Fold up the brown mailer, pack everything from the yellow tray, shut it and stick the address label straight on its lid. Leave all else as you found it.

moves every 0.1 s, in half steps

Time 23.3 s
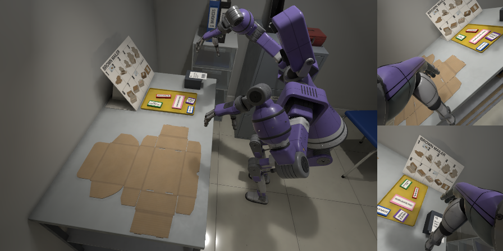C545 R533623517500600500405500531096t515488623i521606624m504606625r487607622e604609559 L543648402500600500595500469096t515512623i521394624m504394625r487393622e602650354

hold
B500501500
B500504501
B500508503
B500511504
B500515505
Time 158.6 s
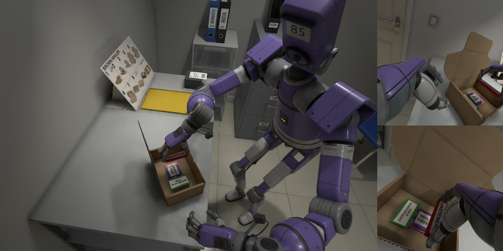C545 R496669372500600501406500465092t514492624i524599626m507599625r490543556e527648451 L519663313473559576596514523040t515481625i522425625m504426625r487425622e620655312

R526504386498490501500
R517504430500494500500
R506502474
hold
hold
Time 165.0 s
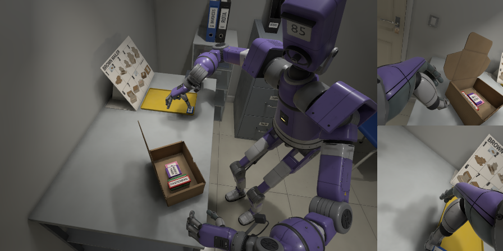C545 R496675463507600499401507511096t515487623i524605624m506606626r490540566e553627526 L519663313473559576596514523040t515481625i522425625m504426625r487425622e620654313

R522522579501510498500e521316540
R529536579499506498500e510308506
R533546580499504498500e510352491
R524532554e511426493
R509512520
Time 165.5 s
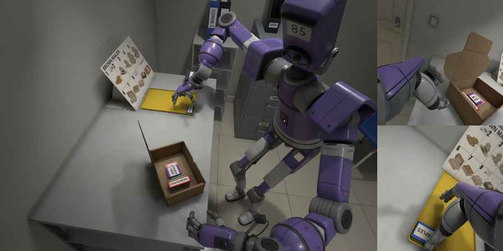C545 R503683479509600498402509515096t515487623i524605624m506606626r490540566e557590530 L519663313473559576596514523040t515481625i522425625m504426625r487425622e620654312

hold
hold
R498520501t500503501i500497501m500497500
R496540501t500509502i500491501m500491500
R498540501t500511502i500488501m500489500
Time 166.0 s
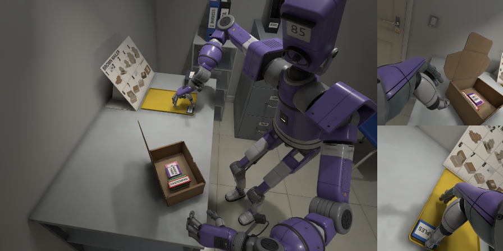C545 R502688480509600498402509515091t515493624i524598626m506600626r490540566e556594530 L519663313473559576596514523040t515481625i522425625m504426625r487425622e620655312

R500524500t500511501i500489500m500489500
R502516499t500510500i500490500m500489500
R500514500t500508499i500490499m500489499
R500510500t500509500i500497500m500494500
Rt500503500i500496500m500495500
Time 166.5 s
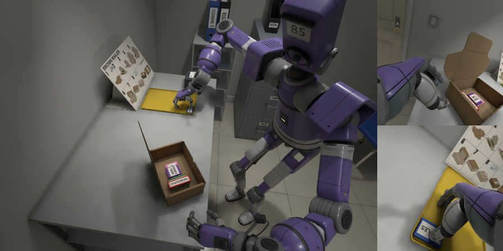C545 R502691480509600499402509515065t515505624i524585625m506586625r490540566e556599531 L519663313473559576596514523040t515481625i522425625m504426625r487425622e620655312

Rt500505500m500497500
Rt500504500
hold
Rt500505500
R494504502
R490504503
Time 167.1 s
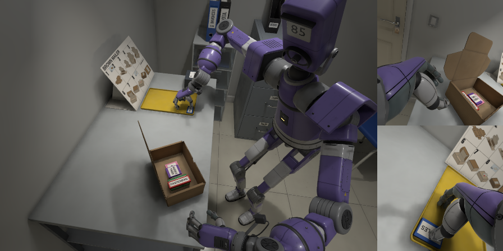C545 R502691480509600498402509515062t514505624i524583626m506583625r490540566e556599531 L519663313473559576596514523040t515481625i522425625m504426625r487425622e620655312

R484504502t501503500i500499500m500499500
R478504504t501511500i500496499m500496499r500500498
R476504504t501519499i499492499m500492498r500500497
R478502502t502525498i499490499m500490498
R484492502t500504500i500504500m500504501r500500502
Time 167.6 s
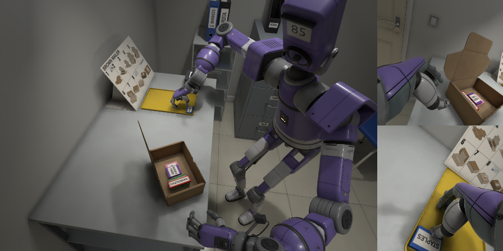C545 R497691480510600498402510515038t515521624i523574625m506574623r490540563e556603531 L519663313473559576596514523040t515481625i522425625m504426625r487425622e620655312

R498484501501500504500i501507501
R535476493504500514500
R569478488503500520500
R557484489502500516500
hold
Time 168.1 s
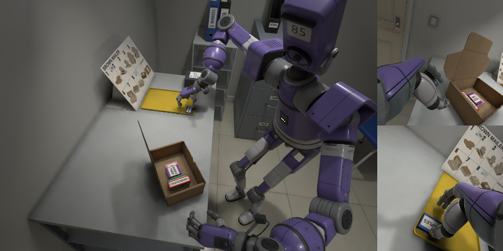C545 R506686478499600500401499515055t515512624i524582626m506583625r490540566e557594530 L519662313473559576596514523040t515481625i522425625m504426625r487425622e620655312

R500502500
hold
R502502499t500504500i500497500m500497500
R506508500t500505500i500495500m500495500
R510516499
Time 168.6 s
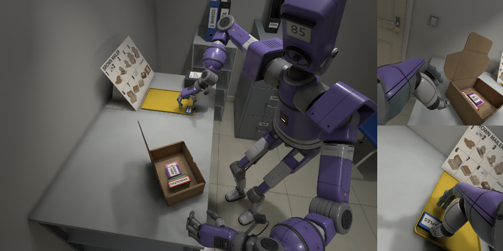C545 R507688479499600501401499515048t515515624i524579626m506579625r490540566e557594530 L519663313473559576596514523040t515481625i522425625m504426625r487425622e620655312

R508516500t501504500i500498500m500499500r500500499
R504514501t501510499i499496499m500496499r500500497
R502512501t500501500i500498500m500499500r501500500
R500512500t500498500i500500499r500500501
R492510502i500502500
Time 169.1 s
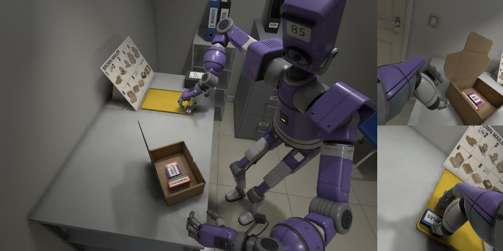C545 R508690478499600500401499515041t515520624i524576625m506577625r490540566e556598531 L519662313473559576596514523040t515481625i522425625m504426625r487425622e620655312

R488512503t500495500
R485516504t500496501
R485520504
R493522504
R501522504501500502500t502504501
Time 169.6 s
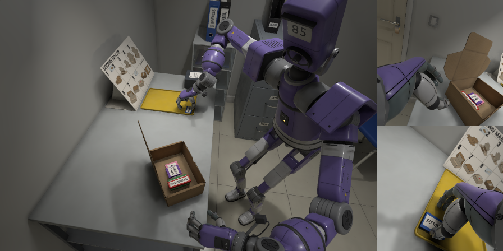C545 R505691478500600500401500515051t513511624i523577625m506577625r490540566e556599531 L519663313473559576596514523040t515481625i522425625m504426625r487425622e620655312

R503522505t502506501
Rt502506501
Rt502507501
hold
R501520504t503507500
R503506503t503508500
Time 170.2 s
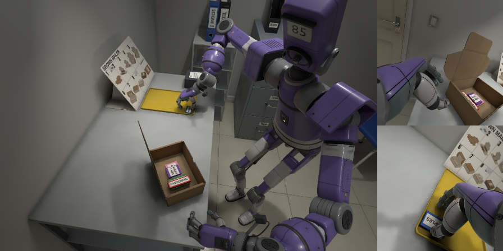C545 R506691478501600500401501515047t514515624i523577625m506577625r490540566e556599531 L519663313473559576596514523040t515481625i522425625m504426625r487425622e620655312

R509492504t503508500
R515490500
R520494497
R514502498t499497500
R506508498t498496500
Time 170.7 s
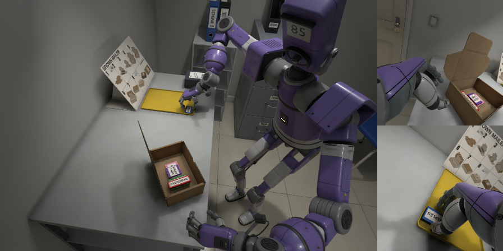C545 R509690478499600500401499515042t517520625i523577625m506577625r490540566e557595531 L519662313473559576596514523040t515481625i522425625m504426625r487425622e620655312

R500510500t498496500
R499510502
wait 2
Rt500498500
hold
R500502500t499497500
R496504501
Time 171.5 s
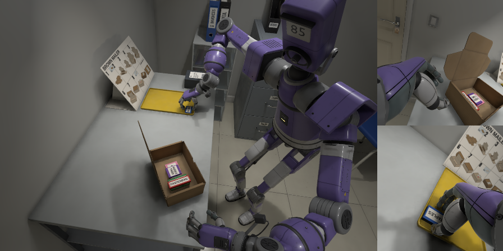C545 R509691479499600500401499515044t515518624i523577625m506577625r490540566e557597531 L519663313473559576596514523040t515481625i522425625m504426625r487425622e620655312

R492504500t499496500
R488504501
R484504502
R488504501t501500500
R496504499t501502500
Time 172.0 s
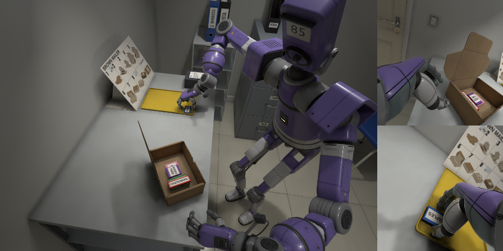C545 R506692479499600500401499515047t514515624i523577625m506577625r490540566e556600531 L519663313473559576596514523040t515481625i522425625m504426625r487425622e620655312

R504506499
R506508500
Rt500501500
hold
hold
Rt500502500i500498500m500497500
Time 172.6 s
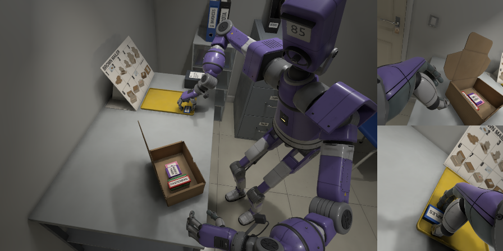C545 R507693479499600500401499515045t515517624i523577625m506577625r490540566e556600531 L519663313473559576596514523040t515481625i522425625m504426625r487425622e620655312

Rt500504500i500496500m500495500
Ri500496500
Rt500504500i500496500m500495500
Rt500504500i500496500m500495500
Rt500504500i500496500m500495500
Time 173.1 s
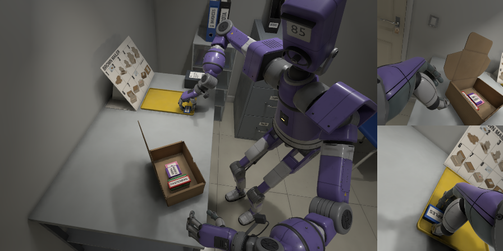C545 R507693479499600500401499515036t515519624i523571625m506569625r490540566e556600531 L519663313473559576596514523040t515481625i522425625m504426625r487425622e620655312

Rt500505500i500496500m500495500
Ri500496500m501500500
Rt500501500i500496500m500501500
Ri500496500
Rt500506499i500499500m500497499
Rt500511498i500498499m500494498r500500497
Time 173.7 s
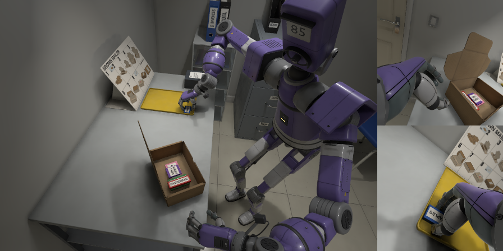C545 R507693479499600500401499515034t515519624i524567626m506567625r490540566e556600531 L519663313473559576596514523040t515481625i522425625m504426625r487425622e620655312

R500504500t501513498
Ri499497499r500500497
Ri499496499r500500497
Rm500495499
Rr500500497
R498498501
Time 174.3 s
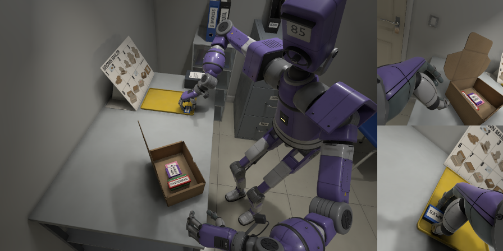C545 R507693479499600500401499515032t515520624i523567625m507567625r490541561e556600531 L519663313473559576596514523040t515481625i522425625m504426625r487425622e620655312

R500476500r500501497
R497450490
R486442454501494502500
R472450416500488500500t500510498r500501498
R463462396500486500500
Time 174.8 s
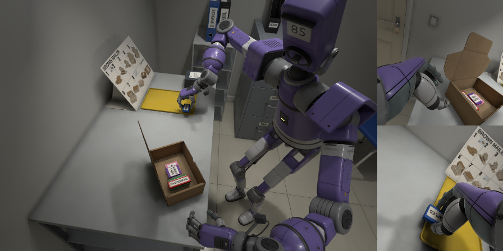C545 R504683470498600500401498511032t515520624i523567625m507567625r490542557e556603531 L519662313473559576596514523040t515481625i522425625m504426625r487425622e620655312

R458468395500486500500e477698460
R456466387500486500500e455682421
R456464379500484500500e434630395
R456464379500484500500e425584387
R458466385500484500500e428550389
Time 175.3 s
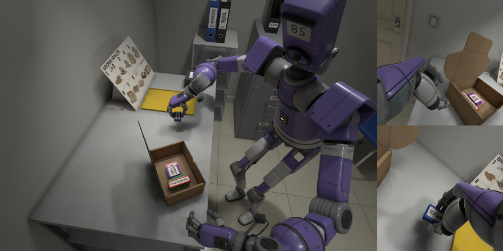C545 R493674441499600500400499498032t515520624i523567625m507567626r490542556e543642511 L519663313473559576596514523040t515481625i522425625m504426625r487425622e620654312

R464472385500484500500e437534390
R472478383500482500500
R485484378500482500500
R498490379498482501500
R512496379499480502500
